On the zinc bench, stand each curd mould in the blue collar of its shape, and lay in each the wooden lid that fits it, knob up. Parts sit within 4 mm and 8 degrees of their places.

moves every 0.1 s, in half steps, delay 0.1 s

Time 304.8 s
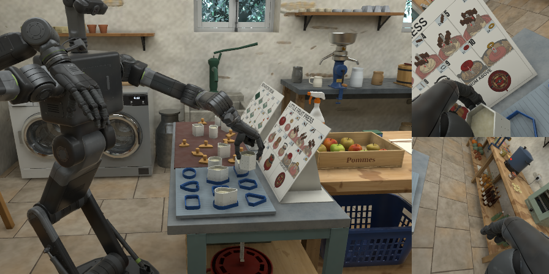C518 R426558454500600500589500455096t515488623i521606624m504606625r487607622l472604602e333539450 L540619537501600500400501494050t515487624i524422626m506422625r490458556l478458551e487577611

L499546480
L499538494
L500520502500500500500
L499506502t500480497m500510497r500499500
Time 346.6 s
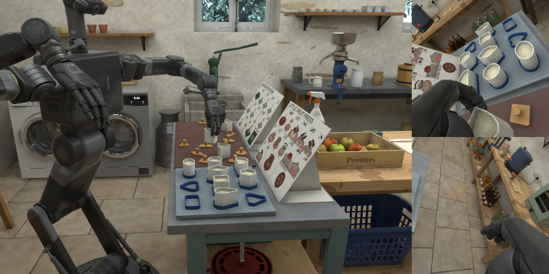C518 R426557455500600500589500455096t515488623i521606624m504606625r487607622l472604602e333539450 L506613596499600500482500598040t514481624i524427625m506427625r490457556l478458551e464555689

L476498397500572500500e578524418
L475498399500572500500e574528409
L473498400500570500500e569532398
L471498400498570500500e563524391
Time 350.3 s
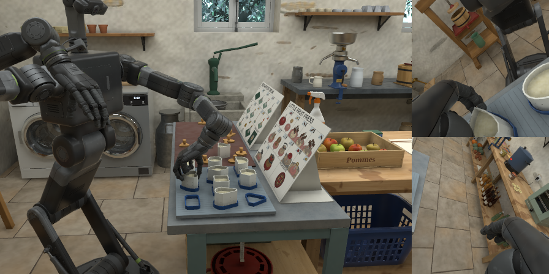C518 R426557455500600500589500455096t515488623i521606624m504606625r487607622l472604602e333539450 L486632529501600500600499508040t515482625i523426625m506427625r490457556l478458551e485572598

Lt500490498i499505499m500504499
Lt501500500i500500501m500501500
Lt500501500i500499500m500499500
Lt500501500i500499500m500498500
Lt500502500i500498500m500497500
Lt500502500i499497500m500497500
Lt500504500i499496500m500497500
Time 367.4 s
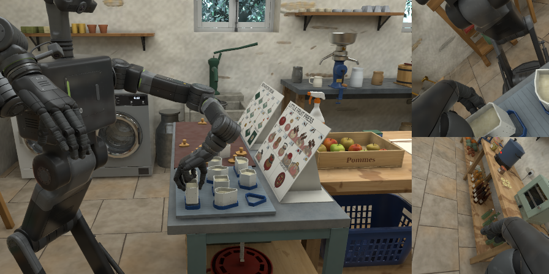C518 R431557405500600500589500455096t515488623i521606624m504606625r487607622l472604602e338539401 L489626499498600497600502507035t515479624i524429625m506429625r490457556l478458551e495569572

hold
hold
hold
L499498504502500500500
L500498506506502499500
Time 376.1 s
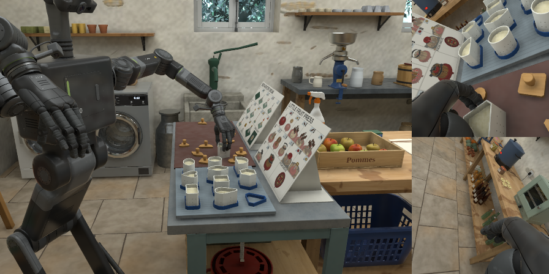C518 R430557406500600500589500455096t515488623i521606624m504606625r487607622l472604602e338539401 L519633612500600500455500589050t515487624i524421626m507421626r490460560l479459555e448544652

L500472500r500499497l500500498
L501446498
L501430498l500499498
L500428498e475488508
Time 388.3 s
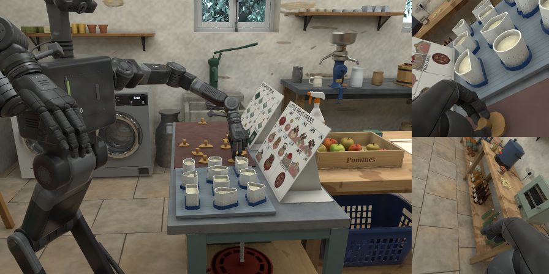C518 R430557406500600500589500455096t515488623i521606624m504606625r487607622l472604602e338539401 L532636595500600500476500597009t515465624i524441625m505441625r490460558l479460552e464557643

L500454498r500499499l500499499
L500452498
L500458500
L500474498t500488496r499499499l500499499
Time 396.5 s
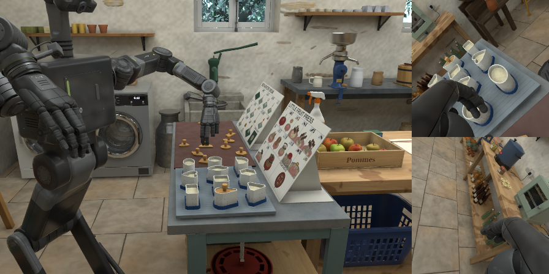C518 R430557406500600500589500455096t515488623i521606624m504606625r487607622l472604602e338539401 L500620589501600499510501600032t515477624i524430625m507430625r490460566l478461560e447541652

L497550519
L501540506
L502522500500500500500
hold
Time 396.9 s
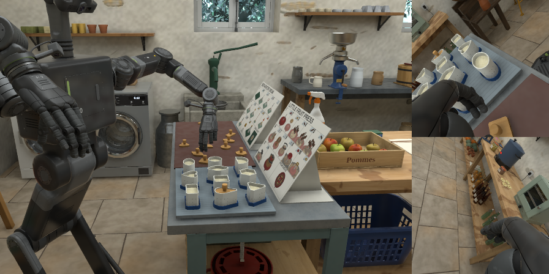C518 R430557406500600500589500455096t515488623i521606624m504606625r487607622l472604602e338539401 L500629593500600500512500599032t515477624i524430625m507430625r490460566l478461560e449543652

hold
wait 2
L501500498
L503500495
hold
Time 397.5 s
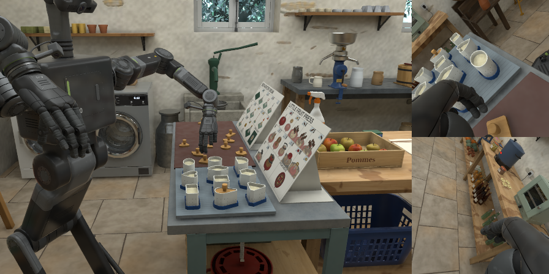C518 R430557406500600500589500455096t515488623i521606624m504606625r487607622l472604602e338539401 L500630593500600500511500599032t515477624i524430625m507430625r490460566l478461560e450543652

hold
L501498498
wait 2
L500506500
L499512502
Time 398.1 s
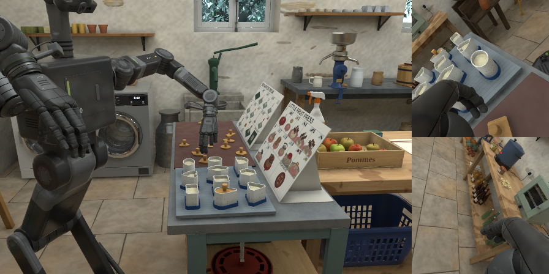C518 R430557406500600500589500455096t515488623i521606624m504606625r487607622l472604602e338539401 L500630593500600500511500599032t515477624i524430625m507430625r490460566l478461560e450543652

L499520504
L500524502t500498500i500501500m500502500
L502524500t500492500i500507500m500508500
L500522500t500489500i500511500m500512500
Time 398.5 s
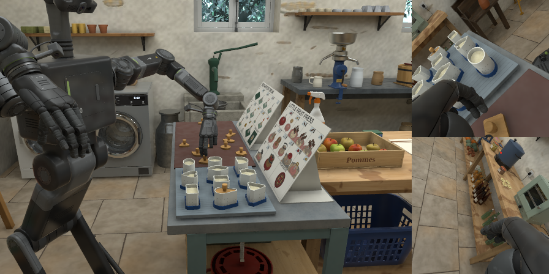C518 R430557406500600500589500455096t515488623i521606624m504606625r487607622l472604602e338539401 L500634593500600500512500599030t515476624i524430625m507431625r490460566l478461560e451545651

L500518500t500489500i500511500m500511500
L500512498t501498500i499500500m500501500
L501506498t501495498i499501499m499502498r500500498l501500498
Lt501490496i499503498m499503497r500500497
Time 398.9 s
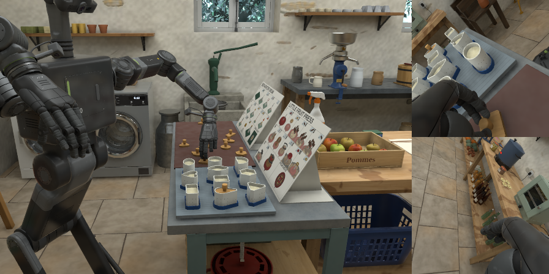C518 R430557406500600500589500455096t515488623i521606624m504606625r487607622l472604602e338539401 L500637594500600500512500599013t515467624i524438625m506440625r490460566l479461559e452546650

Lt501490497m500505498l501500497
Li499505499m500504499r500500497
Lr500500497l500500498
Li499506499m500504499r500500497l500500498
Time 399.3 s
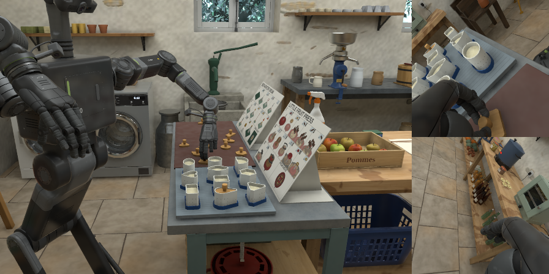C518 R430557406500600500589500455096t515488623i521606624m504606625r487607622l472604602e338539401 L500638593500600500511500599010t515465623i524439625m506441624r490460562l479461556e453546650

Lt500490497r500500497l500500498
L500498500i499506498m500505498l501499498
L500490500t500489497i499506498r500499497l500499498
L500478500l500499498
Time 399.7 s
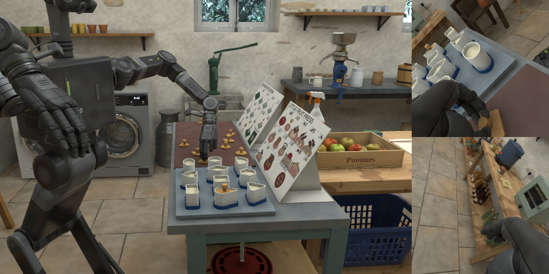C518 R430557406500600500589500455096t515488623i521606624m504606625r487607622l472604602e338539401 L500637594500600500512500599010t515465623i524440625m506441625r490460559l479460553e452545651

L501464498i499506498l500499498
L501454498
L500452500t501489496r500499499l500499499
L500458500
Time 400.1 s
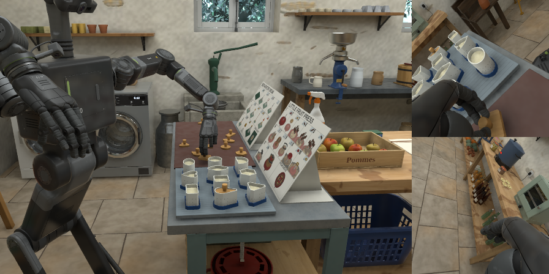C518 R430557406500600500589500455096t515488623i521606624m504606625r487607622l472604602e338539401 L500630594501600500511500599010t514465624i524440625m506441625r490459557l479459552e449543652

L502474500
Lr499498499
hold
hold
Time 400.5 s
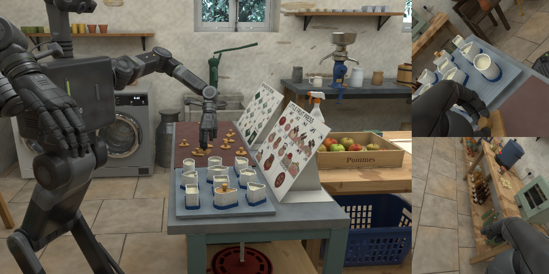C518 R430557406500600500589500455096t515488623i521606624m504606625r487607622l472604602e338539401 L500626594501600500512500599009t514465623i524440625m506441625r490457556l478458551e448542652

L500500498
L501488496
L502468491500498500500
L506448476500496500500
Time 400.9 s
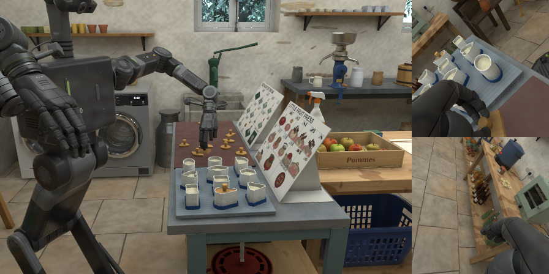C518 R430557406500600500589500455096t515488623i521606624m504606625r487607622l472604602e338539401 L500623593500600500511500599009t514465623i524440625m506441625r490457556l478458551e447541652

L511438452500492500500
L515442422500488500500
L520458400500484500500
L523474387498480500500
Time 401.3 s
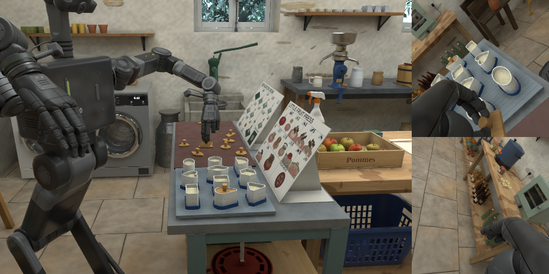C518 R430557406500600500589500455096t515488623i521606624m504606625r487607622l472604602e338539401 L503612579501600500503500600009t514465623i524440625m506441625r490457556l478458551e451543651

L524488383498480500500
L523494381496480499500
L523498381496480499500
L524498383498478499500e572544443
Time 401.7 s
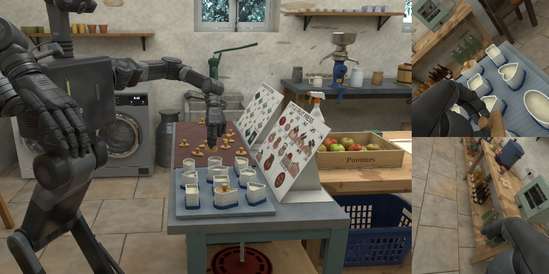C518 R430557406500600500589500455096t515488623i521606624m504606625r487607622l472604602e338539401 L508611552501600498487502599009t514465623i524440625m506441625r490457556l478458551e464553643

L522500383498480499500i498507498
L521502387498480499500
L521510394498480500500
L520516406500482500500
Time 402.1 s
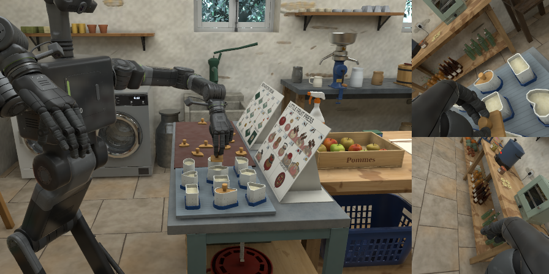C518 R430557406500600500589500455096t515488623i521606624m504606625r487607622l472604602e338539401 L512612532501600497475503597010t514465623i523440625m506441625r490457556l478458551e478562629

L516524424500486500500
L510530448500492498500
L504534476500496498500
L500528494
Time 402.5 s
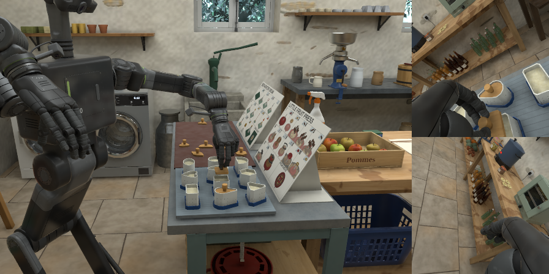C518 R431557406500600500589500455096t515488623i521606624m504606625r487607622l472604602e338539401 L514618520502600498469503595010t514465623i523440625m506441625r490457556l478458551e484567619

hold
hold
L500498502
hold
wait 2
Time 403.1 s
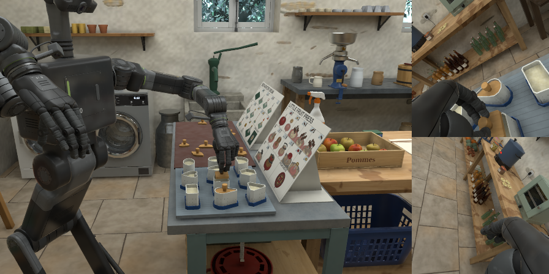C518 R430557406500600500589500455096t515488623i521606624m504606625r487607622l472604602e338539401 L514619520502600497469503595010t514465623i523440625m506441625r490457556l478458551e484568619

L499498502
L497500505
hold
hold
hold
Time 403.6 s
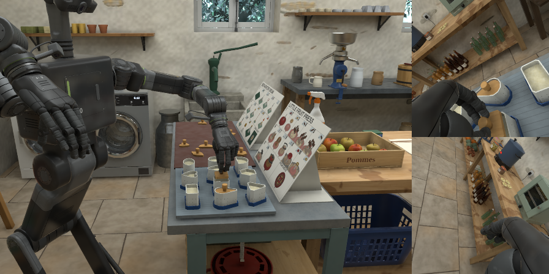C518 R430557406500600500589500455096t515488623i521606624m504606625r487607622l472604602e338539401 L514620520502600497469503595010t514465623i523440625m506441625r490457556l478458551e484568619

L501500504499498502500
L501502506499498504500
L501508504t501489497i499508497m500504499
L500512502
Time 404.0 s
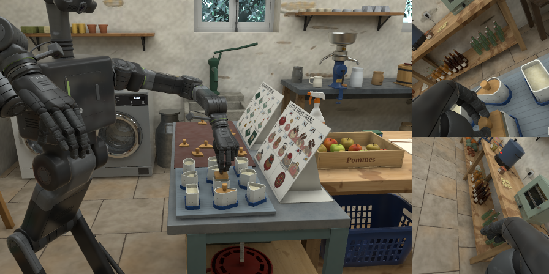C518 R430557406500600500589500455096t515488623i521606624m504606625r487607622l472604602e338539401 L514620521500600497468503595010t514465623i523440625m506441625r490457556l478458551e483568620

L500516500
L500514500
L498514500
L499510502
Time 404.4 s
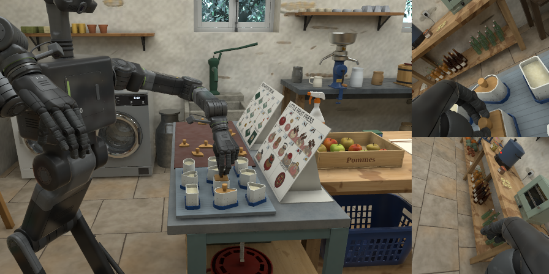C518 R430557406500600500589500455096t515488623i521606624m504606625r487607622l472604602e338539401 L514624521500600497468503595009t514465624i524440625m506441625r490457556l478458551e483569619

hold
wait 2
Lt501494498i499504499m500502499
Lt500501500i500501500m500501500
Li500499500m500499500
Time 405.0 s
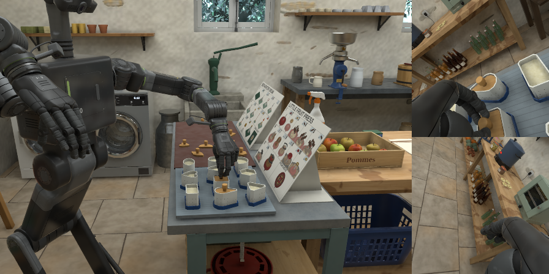C518 R430557406500600500589500455096t515488623i521606624m504606625r487607622l472604602e338539401 L514624521500600497468503595011t514466624i524440625m506441625r490457556l478458551e483570619

Lt500501500i500498500m500498500
Lt500501500i500498500m500497500
Lt500502500i500498500m500497500
hold
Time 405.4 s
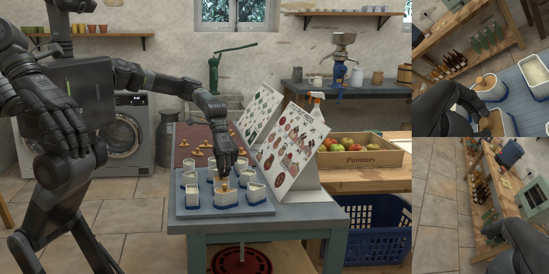C518 R430557406500600500589500455096t515488623i521606624m504606625r487607622l472604602e338539401 L514624521500600497468503595015t514468624i524437625m506438625r490457556l478458551e483570619

Lm500498500r500502504l501502502
L500488500t501504500i500497500m500496500r500501503l500501503
L500470500m500496500r500502507l501502506
L504456517l500501504
